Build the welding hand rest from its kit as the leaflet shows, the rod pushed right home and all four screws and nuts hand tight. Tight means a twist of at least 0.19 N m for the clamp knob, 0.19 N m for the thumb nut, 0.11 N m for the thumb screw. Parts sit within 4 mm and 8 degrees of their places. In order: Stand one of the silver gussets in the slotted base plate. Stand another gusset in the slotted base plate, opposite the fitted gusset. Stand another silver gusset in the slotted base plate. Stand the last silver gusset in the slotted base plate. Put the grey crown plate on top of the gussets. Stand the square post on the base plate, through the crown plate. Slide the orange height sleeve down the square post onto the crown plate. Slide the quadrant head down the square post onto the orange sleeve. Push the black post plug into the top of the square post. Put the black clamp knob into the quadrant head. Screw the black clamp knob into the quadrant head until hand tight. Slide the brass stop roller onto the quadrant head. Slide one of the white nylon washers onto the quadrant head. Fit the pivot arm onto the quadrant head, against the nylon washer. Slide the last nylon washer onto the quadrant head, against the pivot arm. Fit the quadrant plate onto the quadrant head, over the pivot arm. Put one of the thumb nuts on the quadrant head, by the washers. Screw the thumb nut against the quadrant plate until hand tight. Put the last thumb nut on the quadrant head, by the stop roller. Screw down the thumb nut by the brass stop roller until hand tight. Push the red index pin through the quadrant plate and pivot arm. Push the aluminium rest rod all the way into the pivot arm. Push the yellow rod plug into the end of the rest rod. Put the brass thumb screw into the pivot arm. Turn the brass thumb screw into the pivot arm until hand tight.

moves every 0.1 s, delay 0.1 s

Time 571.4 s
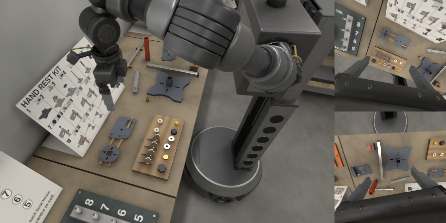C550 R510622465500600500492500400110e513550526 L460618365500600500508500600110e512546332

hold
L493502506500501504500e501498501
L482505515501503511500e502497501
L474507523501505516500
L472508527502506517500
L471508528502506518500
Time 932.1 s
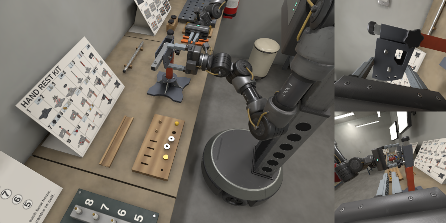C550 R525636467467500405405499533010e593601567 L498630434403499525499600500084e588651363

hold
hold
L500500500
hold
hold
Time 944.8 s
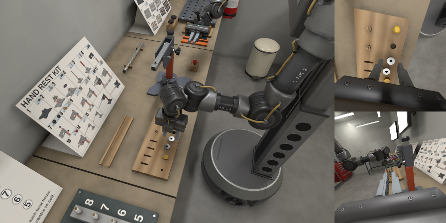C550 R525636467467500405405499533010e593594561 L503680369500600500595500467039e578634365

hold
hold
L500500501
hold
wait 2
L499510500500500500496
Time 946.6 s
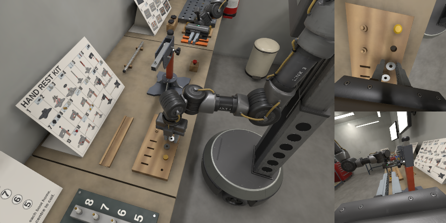C550 R526636467467500405405499533010e593594561 L503687369500600500595500467030e579634369

hold
L500500500500500500496
hold
L500499501500500500496
hold
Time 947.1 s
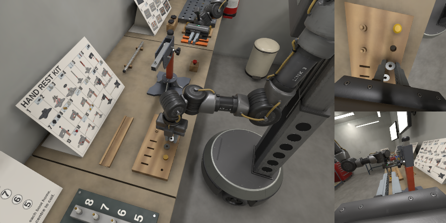C550 R526636467467500405405499533010e593594561 L504687369500600500595500467024e579634369

L500500500
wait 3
L500494500
L500488500
L501483499
L501482499500500501500
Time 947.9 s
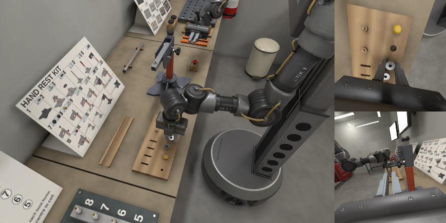C550 R525636467467500405405499533010e593594561 L503685369500600499595500467024e579634368

L497484502498498506500
L493487504495497511500
L491488506494496515500
L491488507495496517500
L492487508496496518500
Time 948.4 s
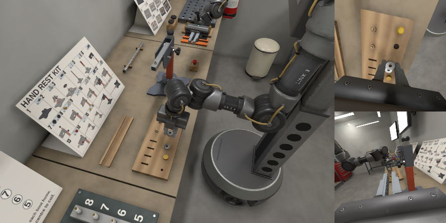C550 R525636467467500405405499533010e593594561 L502677370488599494595510470024e582634362

L493487510497496517500
L494485510498496517500
L494485511500497517500
L495484512501497518500e499491471
L497484513502498518500
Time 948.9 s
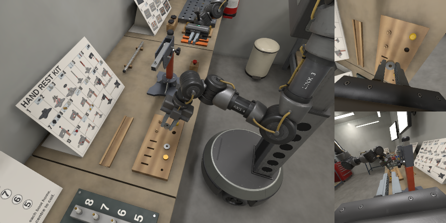C550 R526636467467500405405499533010e593594561 L498671374461591487590536476024e586632349

L497484513503498518500
L497484514504498517500
L498482515505499517500
L500482516505499516500e488494492
L502481518507499516500
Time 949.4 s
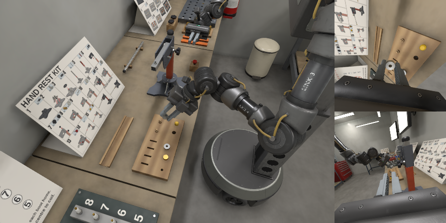C550 R526636467467500405405499533010e593594560 L496663381436576490576562481024e580626336

L503480519507499516500
L506479521508500515500e519509511
L506478523509501515500e524511513
L506477524510501514500
L507478525511502514500
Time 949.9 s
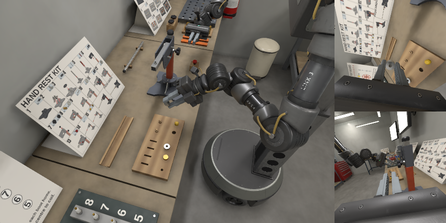C550 R526636467467500405405499533010e593594560 L498653390419558498558581491024e585629339

L507480524512502514500
L507481524513503514500
L506482523513503512500
L507482523513503511500
L507482524513504511500
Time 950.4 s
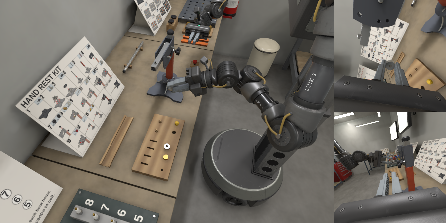C550 R526636467467500405405499533010e593594561 L501643402408538511538592507024e591630340

L508482525514504510500
L507483524515504510500
L507484525515505509500
L507484525516505509500
L508484525515505508500
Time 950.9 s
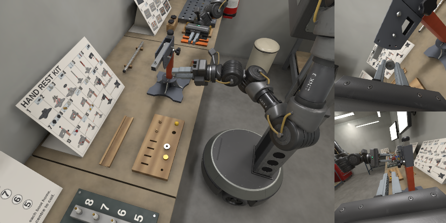C550 R526636467467500405405499533010e593594561 L505635414404518523524593527024e593631341

L508485524515505507500
L508486523517505505500
L506490518529502497500e500502508
L504494512541501489500
L502497508549500484500
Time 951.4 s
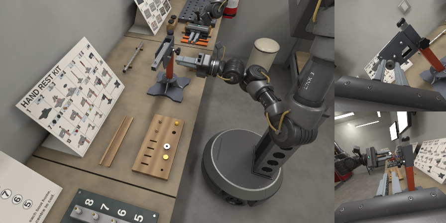C550 R526636467467500405405499533010e593594561 L508628425405501532519582554024e594632345

L502499507551500482500
L501499507551500482500
L502499508552500482500e506503509
L501499507552500482500
L502499507551500482500
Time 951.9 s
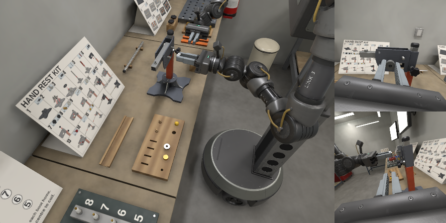C550 R526636467467500405405499533010e593594561 L509627429405500532532507594024e597633350

L502499507551500482500
L502499507551500482500
L502499507551500482500e507502509
L502499507551500482500
L501499507552500482500
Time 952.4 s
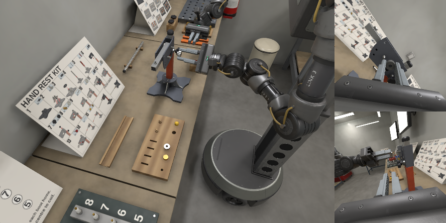C550 R526636467467500405405499533010e593594561 L510627432405500532521425563024e601634354

L501498507551500482500e508502511
L502498507551500482500
L502498508551500482500
L501499508551499482500e507501512
L501499508552500482500
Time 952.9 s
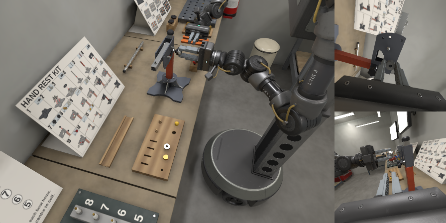C550 R526636467467500405405499533010e593594561 L510626436405501533493402483024e606635360

L501499508552500482500
L501499507548500483500
L502499505532500489500
L501499502514499495500
hold
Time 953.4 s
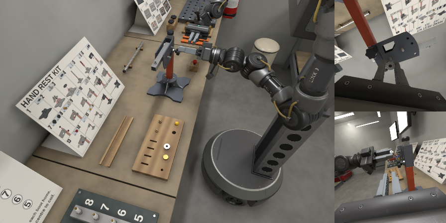C550 R526636467467500405405499533010e593594561 L511626440406501533472447420024e610636365

hold
L499500499
hold
L499500499
L498500500
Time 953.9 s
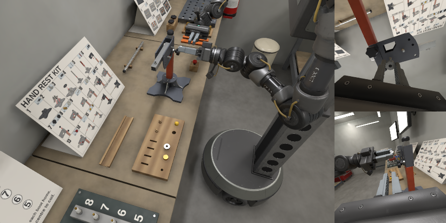C550 R526636467467500405405499533010e593594561 L511626439405501532472450418024e610636366

hold
L498501501
L498501500
L498500500
L497500500
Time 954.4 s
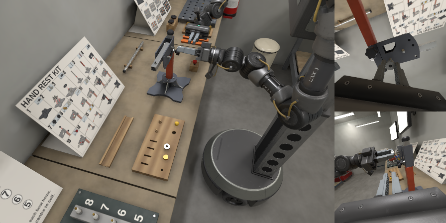C550 R526636467467500405405499533010e593594561 L510626440405501532472450418024e609636366

L496500501
L496501501
L497501501
L498500501
hold
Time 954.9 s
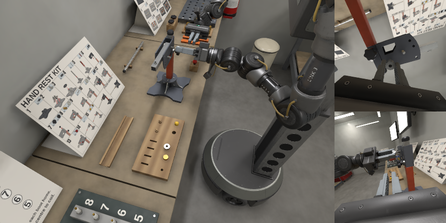C550 R525636467467500405405499533010e593594561 L508626440405501532472449418024e608636366

hold
hold
L500499500
L499498500
hold
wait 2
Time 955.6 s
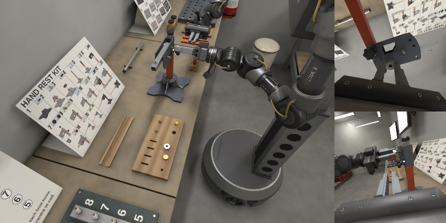C550 R526636467467500405405499533010e593594561 L507626440405501532472450418024e607636367

L500500501
L499500501
hold
L498500500
hold
L498499500
L498499501
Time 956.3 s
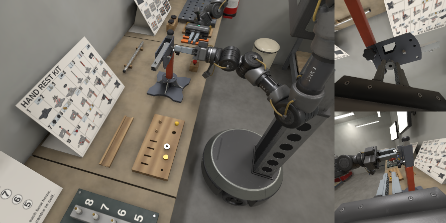C550 R526636467467500405405499533010e593594561 L507626441405501532472450418024e607636367

L498499501
hold
L499500500
hold
hold
hold
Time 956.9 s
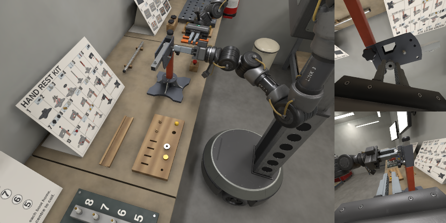C550 R526636467467500405405499533010e593594561 L506626441405501532472450418024e606636368

L500500500
L499500500
hold
L498500500
L499500500
hold
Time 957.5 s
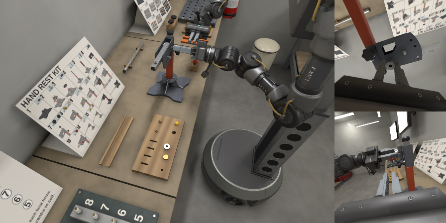C550 R526636467467500405405499533010e593594561 L506626441405501532472450418024e606636368

hold
L500500500
hold
L499500501
L498500501
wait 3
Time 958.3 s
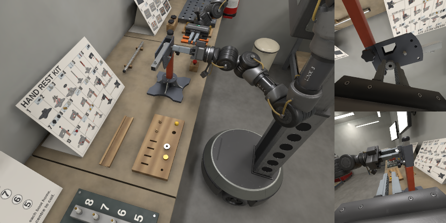C550 R526636467467500405405499533010e593594561 L505626441405501532472450418024e605636368

hold
L499500500
L498500501e495500498
hold
hold
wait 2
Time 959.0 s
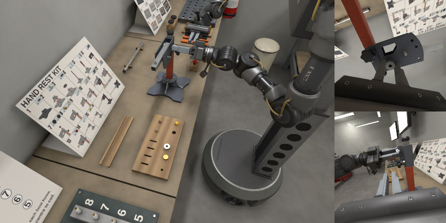C550 R525636467467500405405499533010e593594561 L504626441405501532472449418024e604636368

L500499500480500507500
L500499500460501514500
L500500500448501518500
L499500500447501519500e486500493
L499500500446500519500
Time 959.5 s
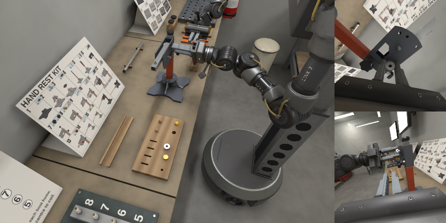C550 R525636467467500405405499533010e593594560 L504626441405501532484412455024e602636367

L499500500449500518500
L499500500466500512500
hold
L499500500497500501500
hold
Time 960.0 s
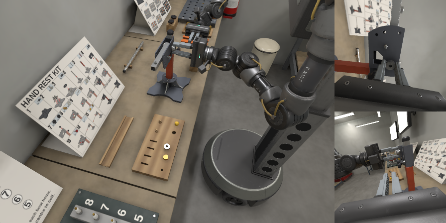C550 R526636467467500405405499533010e593594561 L504626442405501532503401510024e598636365

hold
L499500500480500507500e492499497
L499500500460500514500
L499500500448500518500
L499500500446501519500
L499501500446501519500e487499495
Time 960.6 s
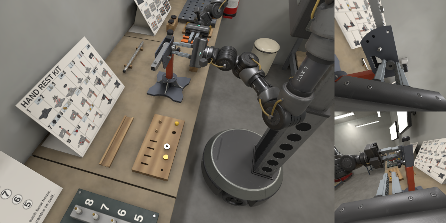C550 R526636467467500405405499533010e593594561 L504626442405501532516415550024e595636364

L499501500446500519500
L499501500446500519500
L499501500449500518500e488498496
L499501500466500512500
R499500500 L499501500485500505500
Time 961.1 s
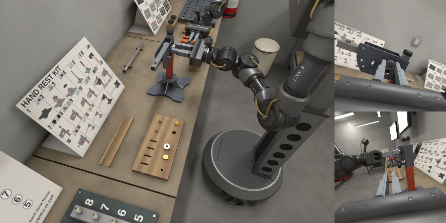C550 R526636467467500405405499533010e593594561 L504626442405500532532493594024e590635362

hold
hold
hold
L500500500480500506500
L499500500460500513500
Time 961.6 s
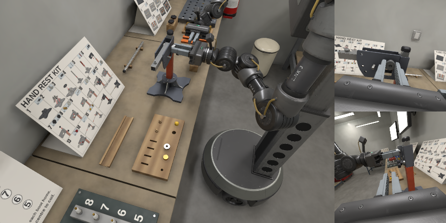C550 R526636467467500405405499533010e593594560 L504626442405500532532509594024e588635361

L499500500448500518500e488498497
L499500500447500519500
L499500500446500519500
L499500500449500517500
L500500500466500511500
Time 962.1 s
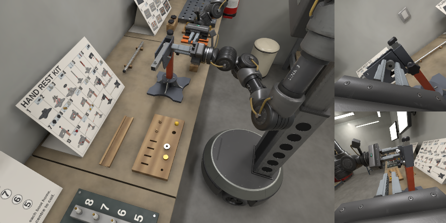C550 R525636467467500405405499533010e593594560 L504626442405500532518584551024e584634360

L500500500485500505500
hold
hold
L499500500483500506500e493499499
L499500500466500512500
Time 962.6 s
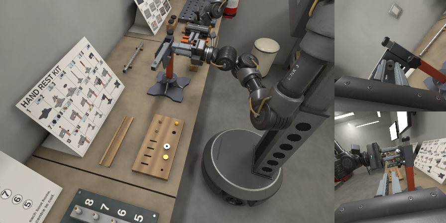C550 R525636467467500405405499533010e593594560 L504626442405500532511594531024e583634360

L499500500455501516500
L499500500455501516500
L499500500454500516500e490498499
L499500500455500516500
L499500500454500516500
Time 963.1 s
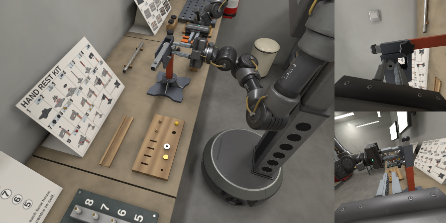C550 R525636467467500405405499533010e593594561 L504626441406500533486590459024e579633359

L499500500457500515500
L499500500471500510500
hold
hold
L499500500500500500500
